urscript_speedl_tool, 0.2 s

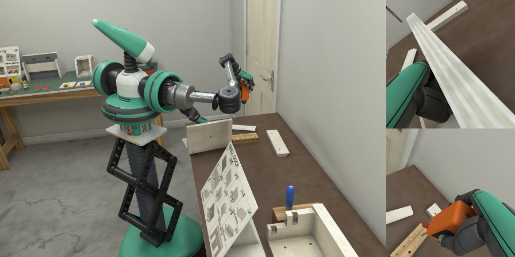R 227 662 1608, 0 100 1, 94 0 35, 36, tips 15 23 124, 24 73 125, 7 74 126, -10 43 56, -22 41 51. L 11 914 1552, 1 99 -11, -100 0 -10, 12, tips 18 -32 124, 16 -60 126, 4 -59 125, -12 -56 121, -27 -56 109. Base. Camera 971, -4 48 88, 100 8 0

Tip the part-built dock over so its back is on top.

speedl(in_tool([0.000, 0.000, 0.000, 0.00, 0.00, 0.00]), a=5) # right
rq_move(199) # right
set_thumb([0.000, 0.000, 0.000]) # right
set_index([0.000, 0.000, 0.000]) # right
set_middle([0.000, 0.000, 0.000]) # right
set_ring([0.000, 0.000, 0.000]) # right
set_little([0.000, 0.000, 0.000]) # right
speedl(in_tool([-0.017, 0.001, -0.038, -0.01, 0.33, 0.00]), a=5) # left
rq_move(255) # left
set_thumb([0.000, 0.000, 0.000]) # left
set_index([0.000, 0.000, 0.000]) # left
set_middle([0.000, 0.000, 0.000]) # left
set_ring([0.000, 0.000, 0.000]) # left
set_little([0.000, 0.000, 0.000]) # left
set_base([0.000, 0.000, 0.00])
